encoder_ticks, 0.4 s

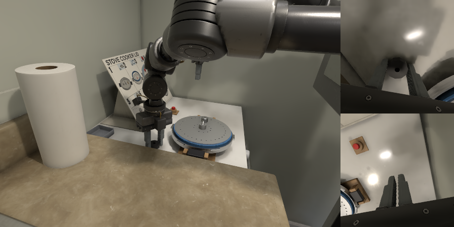R joints 120 -23 136 92 55 26 -156, 578 -257 161, 0 0 -100, 0 -100 0, 6. L joints 93 11 -119 71 -64 12 119, 606 154 16, 0 0 -100, -53 -85 0, 37. Torso joints 748. Base. Camera 360 645 391, 33 -84 -43, -92 -38 4
3414,1787,3600,3095,2678,2348,275,6,3112,2172,695,2851,1316,2188,3406,37,748,0,0,2048

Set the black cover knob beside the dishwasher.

3414,1787,3600,3095,2678,2348,275,8,3112,2173,697,2854,1316,2187,3407,52,748,0,0,2048
